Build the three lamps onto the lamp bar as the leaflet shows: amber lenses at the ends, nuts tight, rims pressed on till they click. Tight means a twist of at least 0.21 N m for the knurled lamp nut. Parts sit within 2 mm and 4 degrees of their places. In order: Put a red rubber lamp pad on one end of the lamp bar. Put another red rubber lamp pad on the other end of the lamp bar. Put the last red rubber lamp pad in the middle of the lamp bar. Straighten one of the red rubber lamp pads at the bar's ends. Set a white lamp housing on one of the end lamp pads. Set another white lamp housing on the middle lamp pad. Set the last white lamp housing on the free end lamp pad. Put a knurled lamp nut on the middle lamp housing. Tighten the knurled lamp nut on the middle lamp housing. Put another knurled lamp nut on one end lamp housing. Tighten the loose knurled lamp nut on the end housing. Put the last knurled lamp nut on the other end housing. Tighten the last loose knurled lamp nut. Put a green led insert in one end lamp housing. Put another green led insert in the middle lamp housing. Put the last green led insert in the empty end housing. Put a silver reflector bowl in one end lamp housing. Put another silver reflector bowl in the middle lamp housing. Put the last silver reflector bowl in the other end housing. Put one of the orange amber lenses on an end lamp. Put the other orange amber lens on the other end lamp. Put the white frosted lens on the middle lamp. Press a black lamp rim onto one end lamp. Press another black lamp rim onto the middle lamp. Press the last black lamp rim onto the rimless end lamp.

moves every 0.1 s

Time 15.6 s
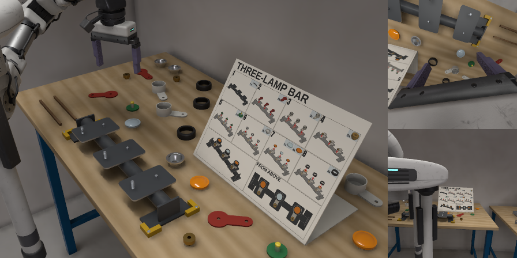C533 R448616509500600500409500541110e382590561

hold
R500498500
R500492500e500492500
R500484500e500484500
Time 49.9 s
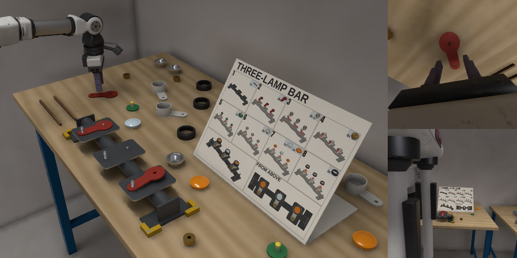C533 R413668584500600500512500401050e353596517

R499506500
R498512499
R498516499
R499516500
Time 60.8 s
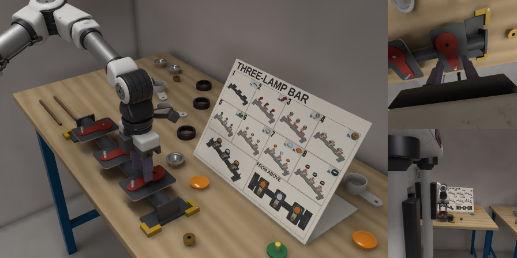C533 R470655443500600501559500420045e409577508

R499502498
R499504500
R500506500
R501507500
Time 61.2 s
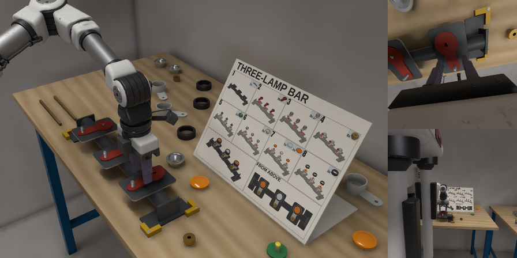C533 R470657443502600501559500420045e410578508

R500507500
R500507500
R500507500
R500507500
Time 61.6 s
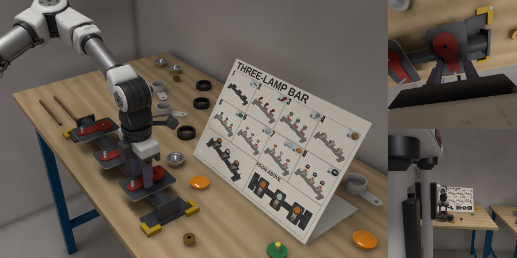C533 R470660443502600501559500420045e410579508

R500507500
R500505500
hold
R500501500
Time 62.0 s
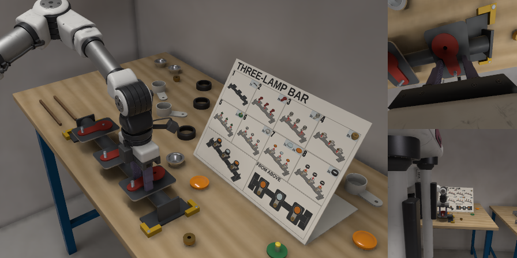C533 R470662443502600501559500420045e411580508

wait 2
R500500500501500500460
R500500500500500500460
R500500500500500500460
R500500500
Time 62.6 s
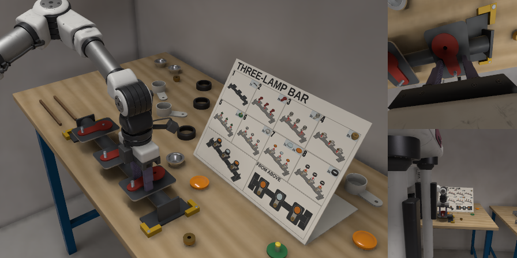C533 R470662443502600502559500420045e411580508

hold
R500500500500500500466
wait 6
R500500500500500500516
hold
hold
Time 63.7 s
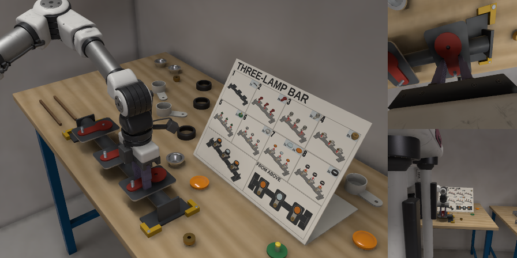C533 R470662443502600502559500420029e411580508

hold
hold
hold
hold
hold
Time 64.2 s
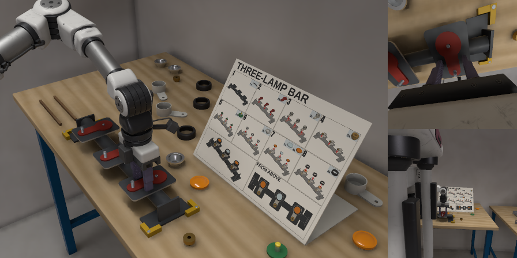C533 R470662443502600502559500420045e411580508

R500492500499500501500
R499483499498500502527
R497475497498502503500
R496470493498504504500
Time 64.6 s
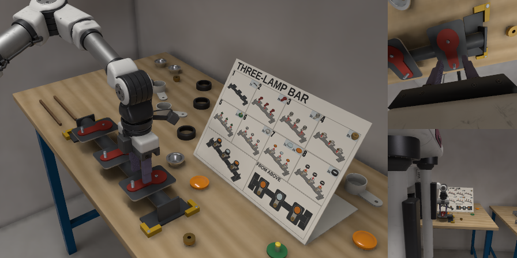C533 R469654442498600499558500418047e410578508

R492468484497506505500
R488469475496509506500
R485472471496511506500
R484475469497511506500
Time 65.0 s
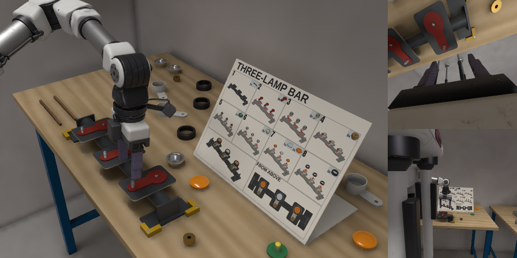C533 R464641431490599494546500411072e412573505

R485480471498509506500
R487484475498507505500
R490489480498504504500
R492492485498503503500
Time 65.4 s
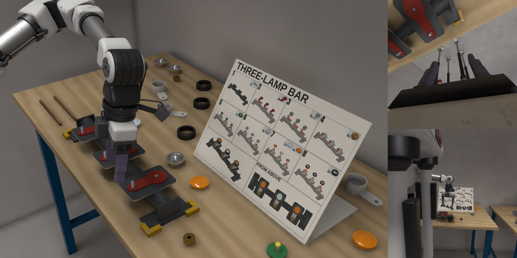C533 R459635421483598493538500407072e418571500

R496496492
hold
R500500500
hold
B501500500
B505497500
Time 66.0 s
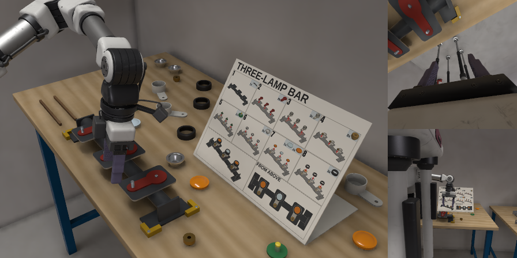C533 R458634419482598493537500407072e419571500

B513492500
B522486500
B531480500
B539475500
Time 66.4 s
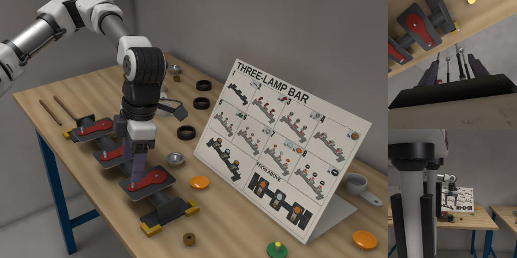C533 R471634420482598493537500407072e430571500

B546471500
B551468500
B554466500
B555465501
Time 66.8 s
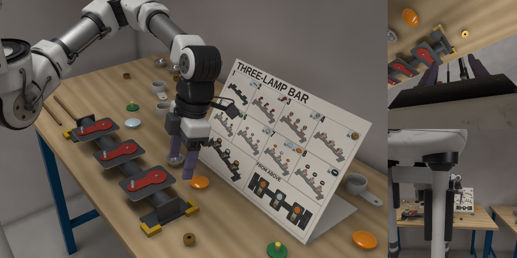C533 R497634423482598493537500407072e455571503

B555465501
B554465500
B552467500
B548470500
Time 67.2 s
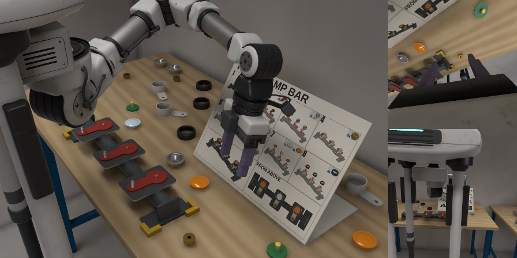C533 R525634425482598493537500407072e483571505

B542474500
R499499500 B534478500
B526483500
B518489500
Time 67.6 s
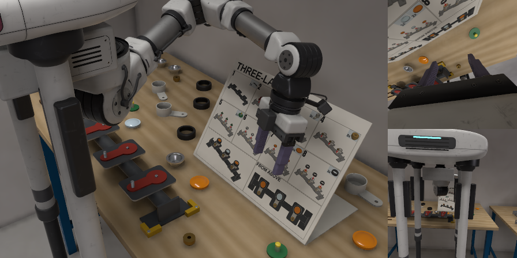C533 R542634426482598493537500407072e504571507

B509495500
hold
hold
hold
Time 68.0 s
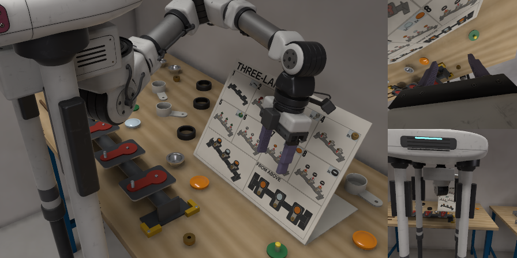C533 R542634427482598493537500407072e504571507

hold
hold
hold
R504492502500501500500
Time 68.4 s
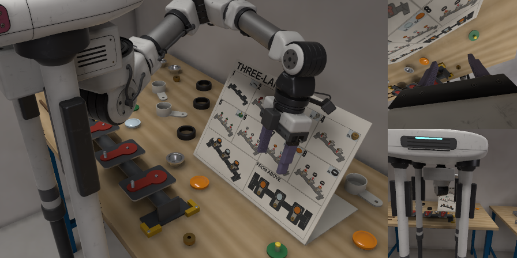C533 R543634427482598493537500407072e504571507

R510483504500502500500
R516475507500503500500
R521469509500504500500
R526465511500506500500
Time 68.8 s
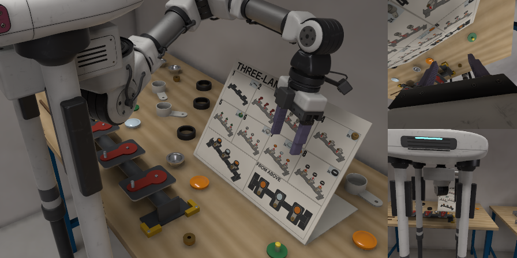C533 R551622430482598493532500405072e504567505

R531464513500507500500
R535466515500508500500
R538470517501508500500
R541477518501509500500
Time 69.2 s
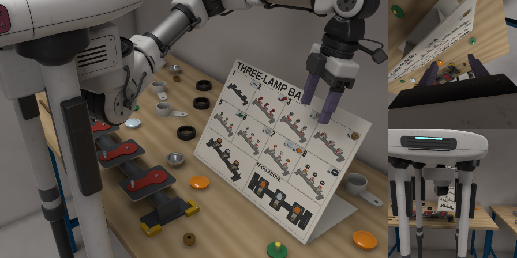C533 R566607437480598496520500402072e509564500

R544484520500509500500
R547493521500509499500
R548501521500509499500
R547508520501509499500
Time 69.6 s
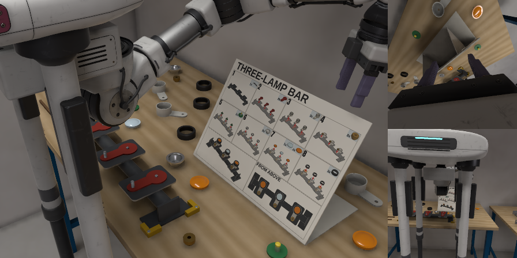C533 R586605447480598498507499400072e519566492

R545515520501509499500
R539524517501509499500
R532533514501508499500
R524540511501507499500
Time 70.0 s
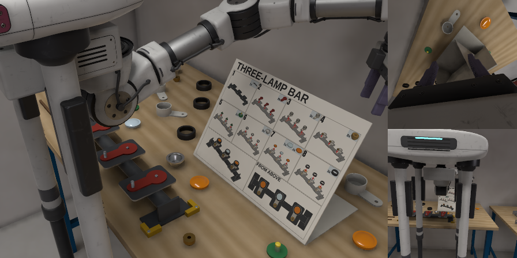C533 R602618454480598501493500400072e529574482

R516545508500507499500
R510543504500506499500
R505537502500504500500
R502529501500503500500
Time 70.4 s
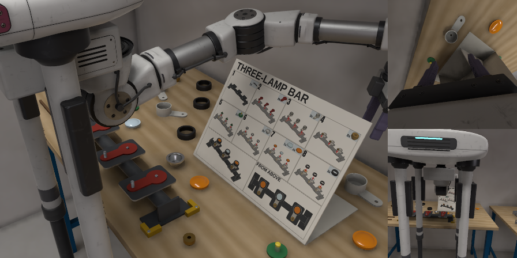C533 R605633455480598502486499401072e531581482

R501521500
R500511500
R500503500
hold
hold
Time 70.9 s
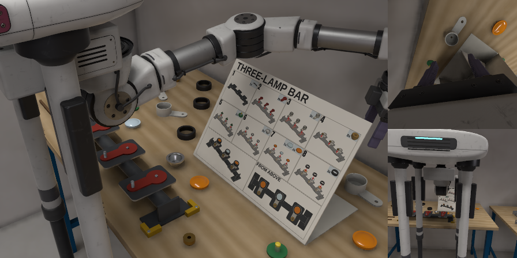C533 R605637455480598502485499401072e531584483

hold
hold
R500500499
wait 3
Re498495500
R499500500e498485498
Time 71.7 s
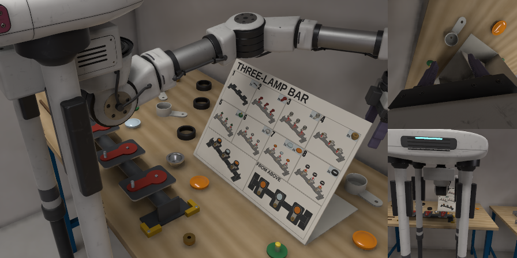C533 R605637455480598502485499401072e531583483

Re497476495
Re498474492
R500500500e498475490
Re498476488
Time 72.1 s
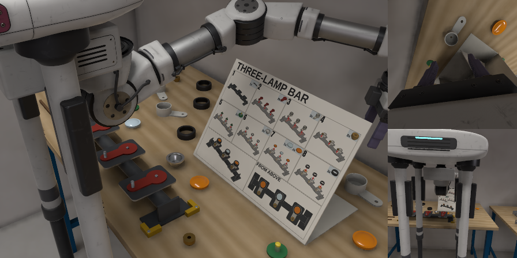C533 R605637455480598503485500401072e530573480

Re499478487
Re499479486
R500500500e499479484
Re499483485
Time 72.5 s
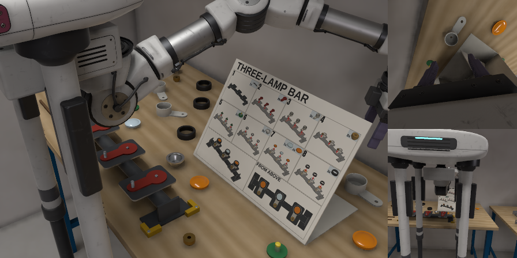C533 R605637455480598503485500401072e530563474

hold
hold
hold
R500510501
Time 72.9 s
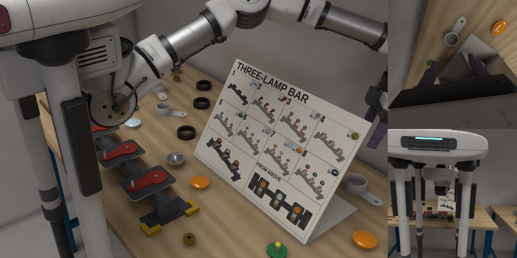C533 R605637455480598502485500401072e530562472

R500521500e503516509
R500533500e505528515
R500541500e506534516
R500542500e505530511
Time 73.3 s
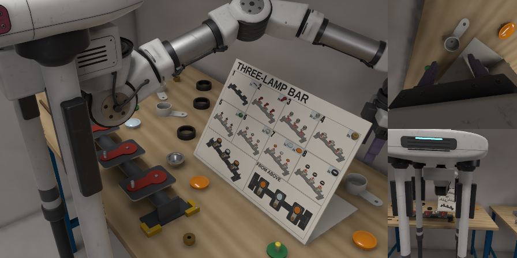C533 R605650455480598503485500401072e531572477

R500537499e505523504
R500530500
R500522500
R500512500
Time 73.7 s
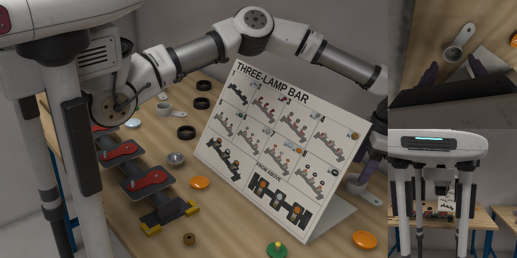C533 R605664455480598503485500401072e533580478

hold
hold
hold
Re501492495
Re502487490
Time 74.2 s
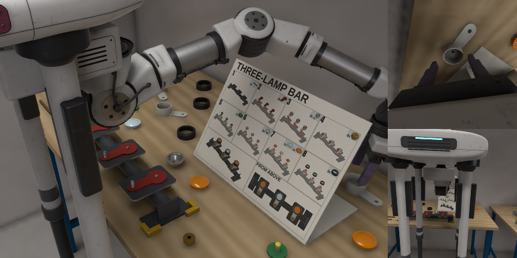C533 R605665455480598503485500401072e534579477

Re502485488
Re502486487
R500500501
R500500501e500495495
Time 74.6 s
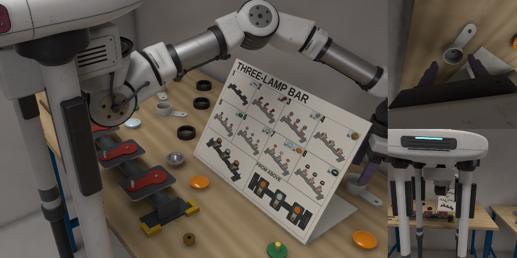C533 R605664455480598503485500401072e534574472

hold
hold
hold
hold
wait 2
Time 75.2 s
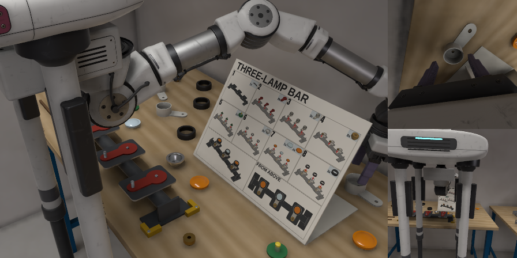C533 R605664455480598503485500401072e534573471

R498507499e500505504
R497513498e500511508
R497517497e501516509
R499517498501500500500e501518507
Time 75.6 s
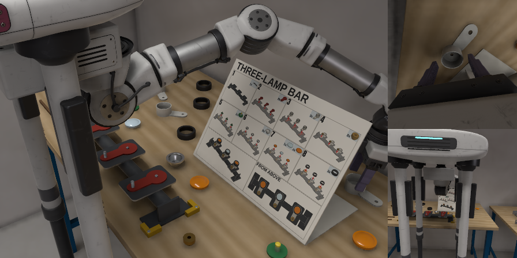C533 R604670454480598503485500401072e534577474

R499515499e501515505
R500511500e500511504
R500505500
hold
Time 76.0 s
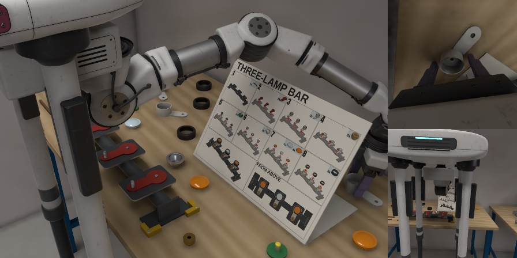C533 R604674454480598503485500401072e535582476

hold
R500500500500500500460
R500500500500500500460
R500500500500500500460
R500500500500500500460
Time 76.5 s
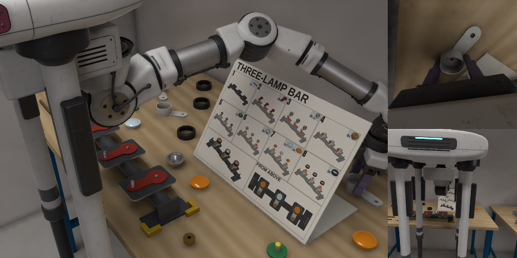C533 R604674454480598504485501401052e535582476

R500500500500500500460
R500500500500500500490
R500500500500500500490
R500500500500500500490
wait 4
R500490500e498499504
R500480500e495497508
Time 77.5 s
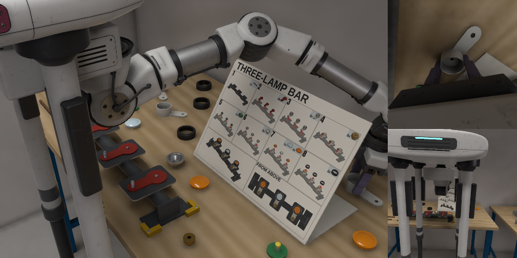C533 R604672454480598504485501401051e534582476

R500476500
R500479500
R500488500
hold
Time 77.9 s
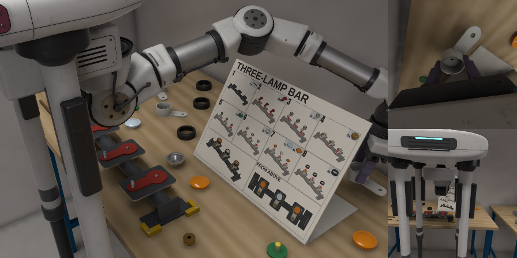C533 R604664454480598504485501401051e533579478

R500499500
hold
R501499499
R506498492
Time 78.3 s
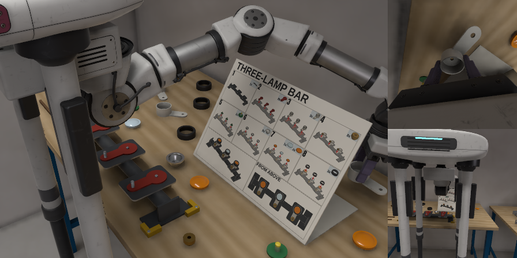C533 R604664454480598503485501401051e533579478

R511495483
R515492473500501500500
R516489464
R511487456500503500500
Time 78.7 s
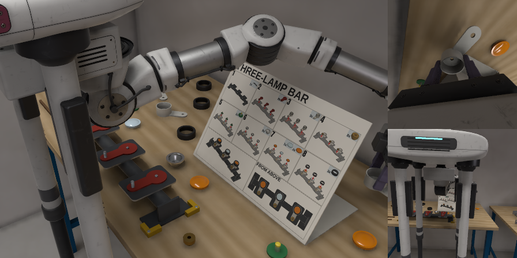C533 R610660441480598503484500401051e538581468

R505486451500505500500
R496486450500507499500
R488486451500510499500
R482487453500514500500
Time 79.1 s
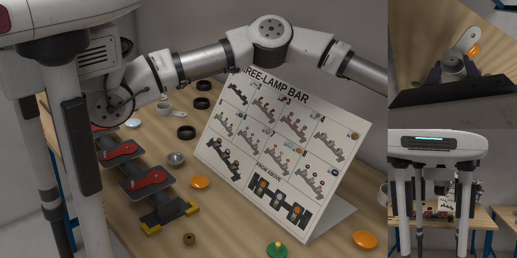C533 R608654419482598506471501404051e541578458

R480488453500517501500
R478488454500523500500e500486482
R477488455499528500500e500485481
R478488456499533500500
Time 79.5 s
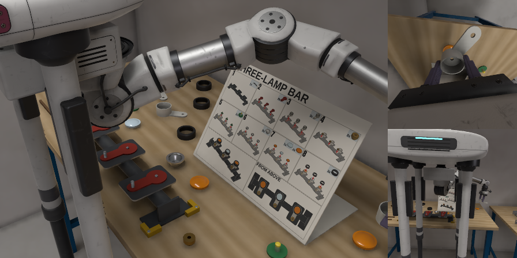C533 R599649399485598513438501422051e541572450

R481489457500536500500
R485491459500535500500
R488491462500532501500
R491492467500527500500
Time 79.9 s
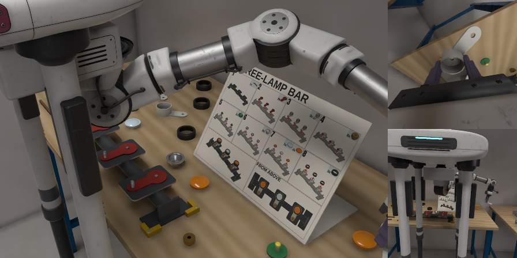C533 R593645382492598519408500462051e541570441

R493494472499522500500
R495495478499516500500
R497496484500511500500
R498498491
